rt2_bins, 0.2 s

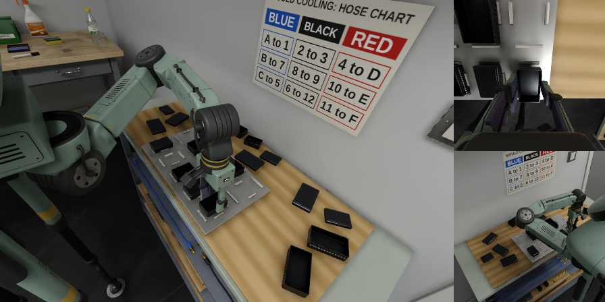R 491 -200 921, 0 0 -100, 0 -100 0, 42. Base. Camera 280 -469 1392, 51 57 -65, 78 -62 7

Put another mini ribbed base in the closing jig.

0 128 128 119 128 128 128 184 128 128 128
